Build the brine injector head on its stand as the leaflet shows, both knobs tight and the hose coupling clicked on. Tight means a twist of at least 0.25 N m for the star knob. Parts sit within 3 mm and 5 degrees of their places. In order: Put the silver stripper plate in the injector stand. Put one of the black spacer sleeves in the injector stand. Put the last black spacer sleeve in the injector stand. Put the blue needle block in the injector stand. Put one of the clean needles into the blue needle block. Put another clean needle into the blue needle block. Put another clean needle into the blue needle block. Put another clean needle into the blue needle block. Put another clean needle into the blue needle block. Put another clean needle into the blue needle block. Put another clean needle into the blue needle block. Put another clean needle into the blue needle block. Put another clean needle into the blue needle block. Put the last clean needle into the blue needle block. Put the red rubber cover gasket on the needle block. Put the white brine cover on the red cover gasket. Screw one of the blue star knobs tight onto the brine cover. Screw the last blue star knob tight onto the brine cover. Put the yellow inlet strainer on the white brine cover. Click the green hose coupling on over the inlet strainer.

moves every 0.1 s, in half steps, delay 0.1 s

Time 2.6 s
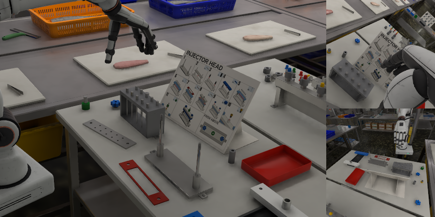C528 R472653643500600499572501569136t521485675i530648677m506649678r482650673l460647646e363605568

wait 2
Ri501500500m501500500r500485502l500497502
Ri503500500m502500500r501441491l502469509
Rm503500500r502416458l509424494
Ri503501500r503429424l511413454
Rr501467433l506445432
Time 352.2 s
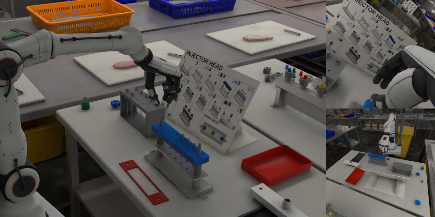C528 R504685622505600503583494555023t521544677i534588678m509589678r486557594l469555584e399617529

R455510584
R455510585
R458510587
R459512584
R455512585
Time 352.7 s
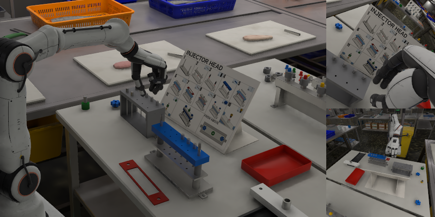C528 R491688646506600502583494555023t521544677i534588678m509589678r486557594l469555584e405618537

R454512586
R455512584
R455516579
R459520571
R469522548
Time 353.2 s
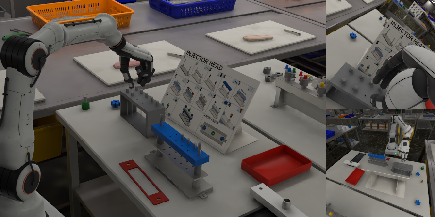C528 R479692670506600502583494555023t521544677i534588678m509589678r486557594l469555584e409621552

R481524529
R493514509
hold
hold
hold
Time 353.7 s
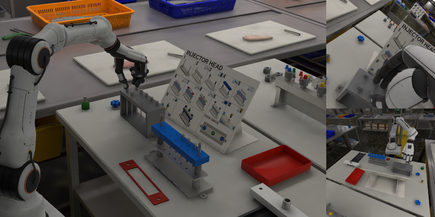C528 R474697678506600502583494556023t521544677i534588678m509589678r486557594l469555584e410623557

hold
hold
R500496496
hold
hold
hold
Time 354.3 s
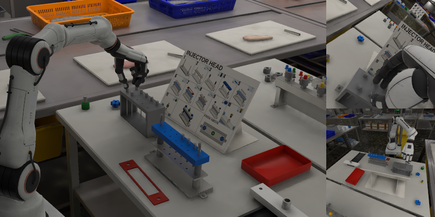C528 R474697678505600503583494556023t521544677i534588678m509589678r486557594l469555584e410622557

R503502497
R505508496
R506518498500502500500
R506524498
R503528497
R501526497502500499500
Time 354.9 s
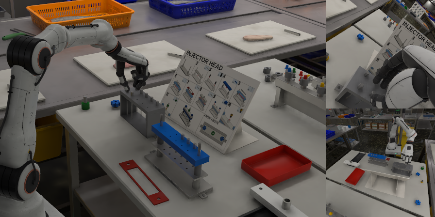C528 R475701678505600502583494555023t521544677i534588678m509589678r486557594l469555584e411623558

R501520497
R500512496
hold
hold
R499496498
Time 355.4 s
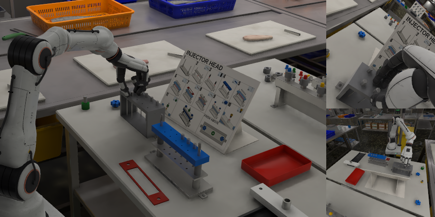C528 R476706677506600503583494555023t521544677i534588678m509589678r486557594l469555584e411623558

hold
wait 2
Rt500507500i500494500m500495500
hold
Ri500494500m500495500
Rt500501499i500494499m500495500
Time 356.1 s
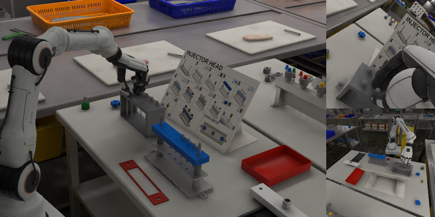C528 R476706678506600503583494555014t521549677i534583678m509584678r486557594l469555584e411623558

Ri500494500m500495500
Ri500495500m500495500
Rt500501500i499495500m500495500
Rt500501500i499496500m500495500
Rt500502500i500499500m500500499l501500500
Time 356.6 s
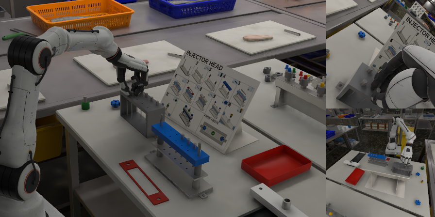C528 R476706678506600503583494555006t521549677i534575678m509577678r486557594l469555584e411623558

Rt500505499i500499499m500500499r500500498l501500498
Rt500507498i499498499m500500499r500500496l501501496
Rr500500496
Rr500500496l501501496
Rr500500496l500501497
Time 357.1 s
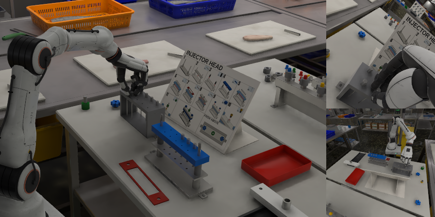C528 R475706678505600503583494555004t521550677i533573678m509576677r486557590l470556581e411623558

Rr500500496l500501497
Rr500501496l500501497
Rt501506498i500498499m500498499r500501496l500501497
R501490497l500501497
R501472497t501506499m500498500r499501497
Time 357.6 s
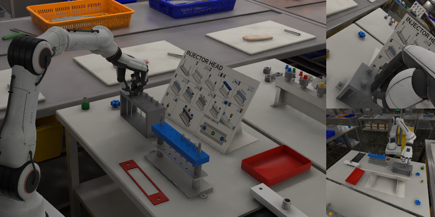C528 R475706678506600503583494555002t521551676i533573678m509576677r486558584l470558575e411623558

R500444496r499502498
R500416494i499497499
R502402493m500497499r500502499
R503400497
R501398497
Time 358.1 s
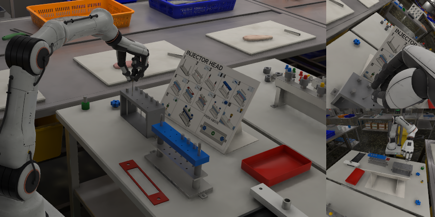C528 R476687677506600503583493555001t521552676i533574678m509575678r486560581l469559574e410622556

R499396496
R504406488
R512424476
R525448454
R538468430
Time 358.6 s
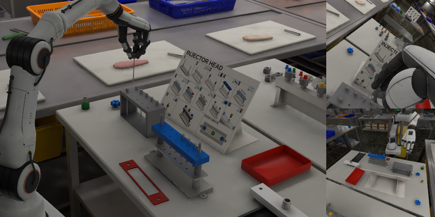C528 R478663674506600503583493555001t522552676i533573678m509575677r486560581l469559574e411622556

R546480412
R548486407
R547490409
R545494410
R544494408
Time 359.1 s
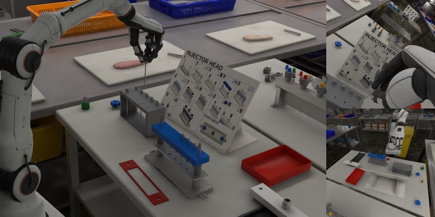C528 R490659651505600503583494555001t521552676i533573678m509575677r486560581l469559574e408619543

R543492411
R542492409
R545494410
R546496408
R545500410
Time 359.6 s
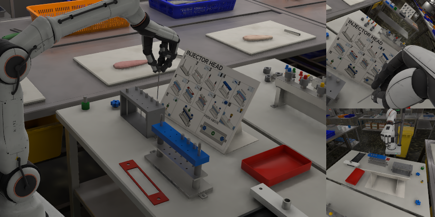C528 R503658627505600504583493555001t522552676i533573678m509575677r486560581l469559574e402617532

R543508411
R540520414
R539534417
R539546421
R532546437
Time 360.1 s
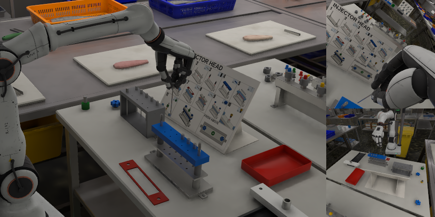C528 R514664603505600504583494555001t522552676i533573678m509575677r486560581l469559574e398617528

R521540460
R511528483
hold
hold
hold
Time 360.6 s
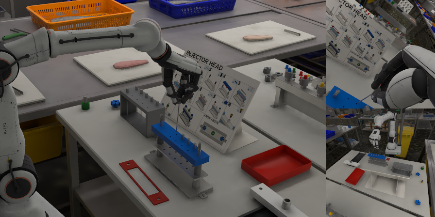C528 R519671596505600503583494555001t521552676i533573678m509575677r486560581l469559574e397617528

hold
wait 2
R498500501
hold
R498500501
hold
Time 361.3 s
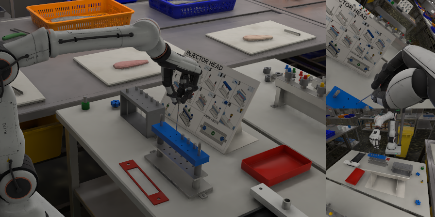C528 R518671596506600503583494555001t521552676i533573678m509575677r486560581l469559574e397617528

hold
R497506499499500496500
R495512498498500494500
hold
R497502499
hold
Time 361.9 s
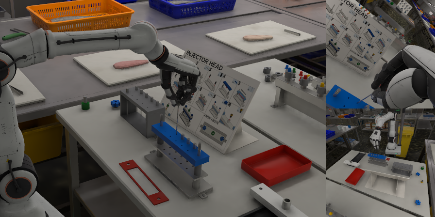C528 R518673596508600502583492555001t521552676i533573678m509575677r486560581l469559574e396617527

hold
hold
R501500497
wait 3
R497500499
R497502499
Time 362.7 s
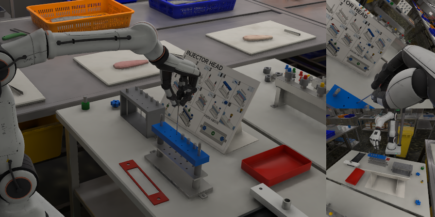C528 R518674596508600502583492555001t521552676i533573678m509575677r486560581l469559574e396617527

R497504499
R498504501
R500504500
hold
hold
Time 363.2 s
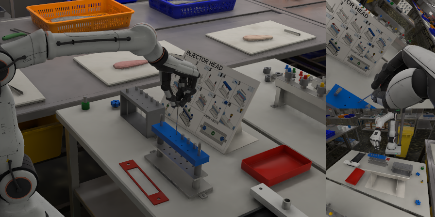C528 R518675596508600502583492555001t522552676i533573678m509575677r486560581l469559574e396617527

R499500498
hold
hold
R500506500
R500516500
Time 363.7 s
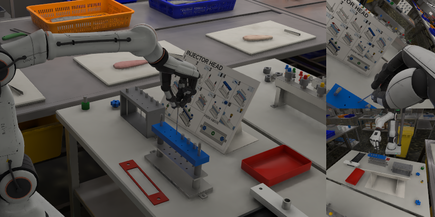C528 R518675596508600502583492555001t522552676i533573678m509575677r486560581l469559574e396617527

R498532501
R497542499
R499546498
R499544498
R500536500
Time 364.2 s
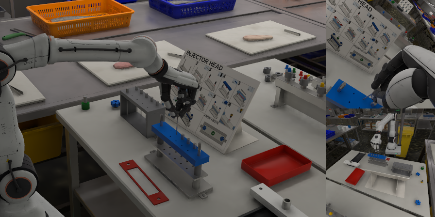C528 R518685596508600502583492555001t521552676i533573678m509575677r486560581l469559574e396617527

R500522500
R499508498
R497502499
hold
hold
R499504498
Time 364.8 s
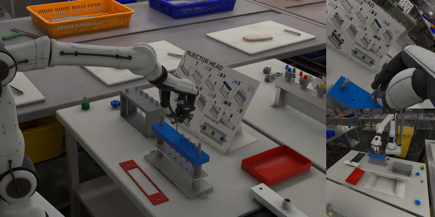C528 R518690596508600502583492555001t522552676i533573678m509575677r486560581l469559574e396617528

R501510497
R501518497
R502522499
R500526500
R499526498
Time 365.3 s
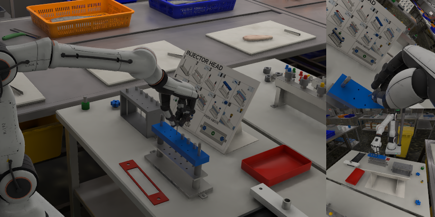C528 R518694596508600502583492555001t522552676i533573678m509575677r486560581l469559574e397617528

R499528498
R499526498
R497520499
R499512498
R500506500
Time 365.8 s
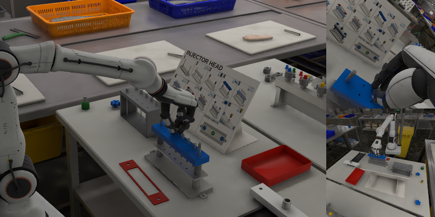C528 R518701596508600502583492555001t522552676i533573678m509575677r486560581l469559574e398617528

hold
hold
Rt500503500i500498500m500499500
Rt501500500i500500501m500499500
Rt500499500i500501500m500501500
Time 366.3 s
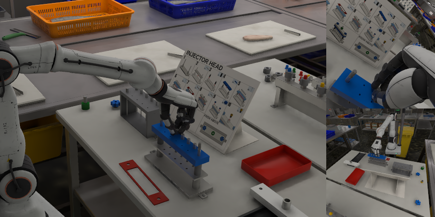C528 R518701596508600502583492555001t522552676i533573678m509575678r486560581l469559574e398617528

Rt500498500i500503500m500502500
R497504499t500497500i500503499m500503500
Rt500496500i500504500m500504500
Rt500490500i500510500m500511500r500498503l501498503
Rt500489501m500509500r500498506l500498505
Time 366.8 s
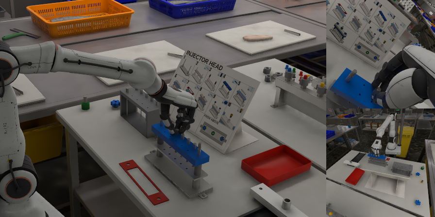C528 R518701596508600502583492555005t522551676i533577678m509578678r486560581l469559574e398617528

Rt500489501m500506500
Rt500491501
Rr500500503l500500502
Rl501500502
Rt499494502r500500503l501500502
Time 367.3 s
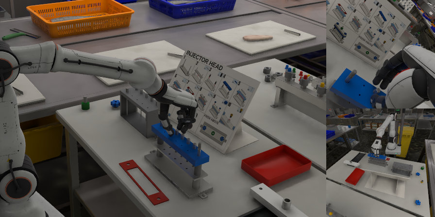C528 R518701596508600502583492555022t522543676i533586678m509587678r486558588l469556579e398617528

Rt499495502r500500503l500500502
Rr500500503l500500502
R499500498l500500503
R499490498t499496501r500499502
R499472498l501499502
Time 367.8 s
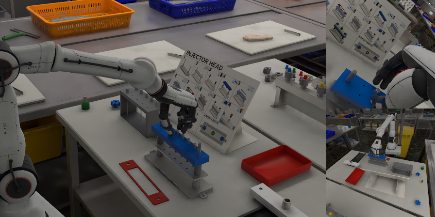C528 R518701596508600502583492555024t521541677i533586678m509587678r486558592l469556583e398617528

R499452496t500503500
R499450496t501506499
R499462498t501507499
R500478500
hold
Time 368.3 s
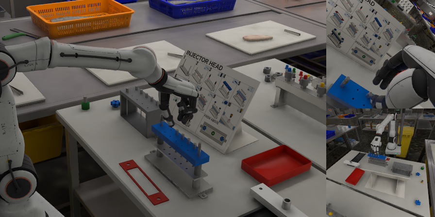C528 R518691596508600502583492555021t521544677i533586678m509587678r486557594l470555585e396617528

hold
hold
hold
R493486509t500498500i500503500m500502500
R486474525
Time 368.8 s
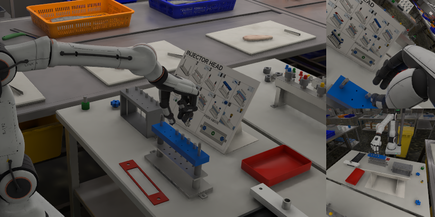C528 R518690596508600502583492555019t522546676i533586678m509587678r486557594l470555585e396617528

R472474551
R462484574501500502500
R452490587501500504500
R450494588
R450498583501498502500
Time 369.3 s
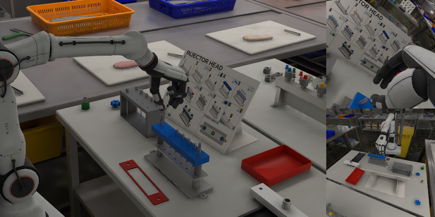C528 R508685614507600502583493555024t522544676i533589678m509589678r486557594l470555585e397617527

R451504585
R453506584
R455510584
R457510583
R457510583
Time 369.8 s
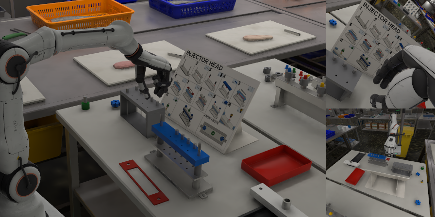C528 R495687637506600502583494555024t522544676i534589678m509589678r486557594l470555585e402617532

R455510584
R455510584503500501500
R457508583
R455506584
R452506587
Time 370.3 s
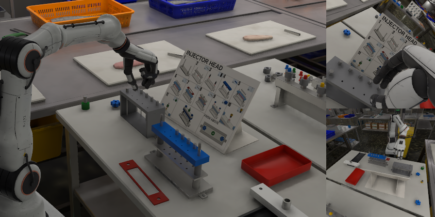C528 R483690661506600502583494555024t522544676i533589678m509589678r486557594l470555585e407619544

R453506584
R452514582
R455522573
R469526553
R482524531
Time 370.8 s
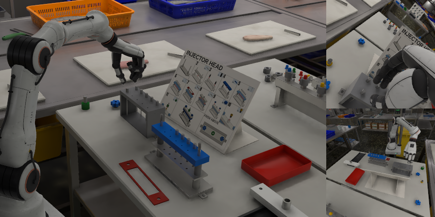C528 R470694683506600502583494555024t522544676i534589678m509589678r486557594l470555585e410623560

R491512510
R497502499
hold
hold
hold
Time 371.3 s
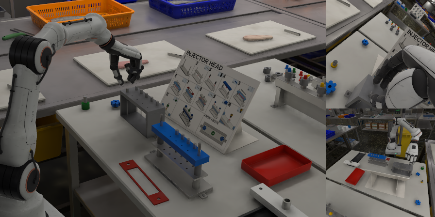C528 R469697686506600503583494555024t522544676i534589678m509589678r486557594l470555585e410625563

hold
hold
R500496496
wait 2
R500498496
hold
R500500496
R501506497
R503514497
R503522497
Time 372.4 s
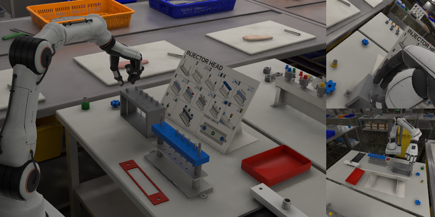C528 R469698686506600503583494555024t522544676i533589678m509589678r486557594l470555585e410625563

R503526497
R502528499
R502522499
R499516498
R499508496
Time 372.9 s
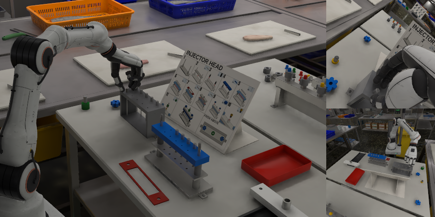C528 R470705686506600502583494555024t522544676i533589678m509589678r486557594l470555585e411625564

R499502496
hold
hold
Rt500505500i500495500m500495500
hold
Ri500495500m500495500
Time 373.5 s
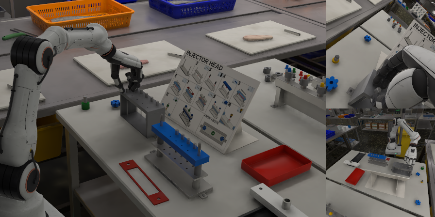C528 R470706686506600503583494555019t522546677i534587678m509586678r486557594l470555585e411625564

Rt499504500i500495500m500495500
R501498497t499504500i500495500m500495500
Rt500504500i500494500m500495500
Rt500499500i500494500m500495500
Rt500499500i500494500m500495500
